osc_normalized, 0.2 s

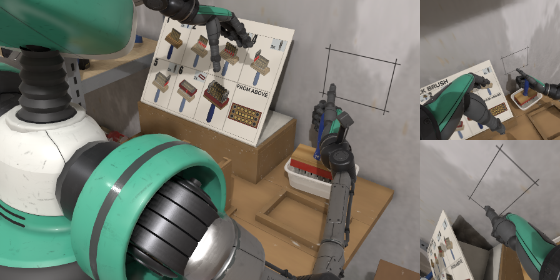R 664 -91 211, 21 98 5, 97 -22 9, 0, tips 65 95 80, 22 45 68, 5 44 69, -12 41 69, -28 43 70. L 529 35 357, 18 -35 -92, -98 2 -20, 96, tips 15 12 123, 21 -104 125, 4 -106 126, -12 -107 122, -28 -105 102. Base. Camera -203 -494 692, 66 54 -53, 63 -78 -1

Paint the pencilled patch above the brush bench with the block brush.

[-0.004, -0.027, -0.002, 0.000, 0.000, 0.000, 1.00, 0.000, 0.000, 0.000, 0.000, 0.000, 0.000, 0.000, 0.000, 0.000, 0.000, 0.000, 0.000, 0.000, 0.000, 0.000, 0.000, 0.000, 0.000, 0.000, 0.000, 0.000, -1.00, 0.000, 0.000, 0.000, 0.000, 0.000, 0.000, 0.000, 0.000, 0.000, 0.000, 0.000, 0.000, 0.000, 0.000, 0.000, 0.000, 0.000, 0.000]
